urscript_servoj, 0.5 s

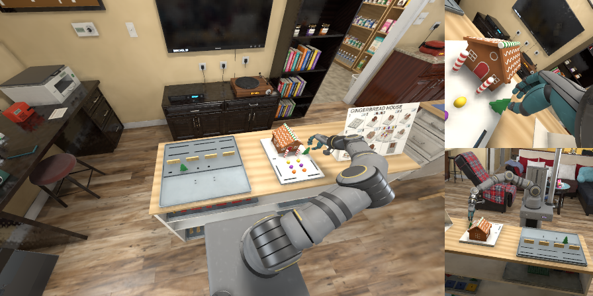R joints 79 62 37 63 18 43 -81, 462 -433 942, 19 0 -98, 98 7 19, 17, tips 13 25 104, 20 55 105, 5 55 105. Torso joints 586. Base. Camera 16 144 1555, 64 -11 -76, -17 -98 0
servoj([1.3857, 1.0754, 0.6436, 1.0927, 0.3108, 0.7456, -1.4095])
rq_move(200)
set_thumb([0.013, 0.025, 0.104])
set_index([0.020, 0.055, 0.105])
set_middle([0.005, 0.055, 0.105])
set_torso([0.586])
set_base([0.000, 0.000, 0.0000])

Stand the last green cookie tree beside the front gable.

servoj([1.4011, 1.0371, 0.6515, 1.1336, 0.3176, 0.7434, -1.4033])
rq_move(195)
set_thumb([0.013, 0.023, 0.105])
set_index([0.020, 0.056, 0.105])
set_middle([0.005, 0.056, 0.105])
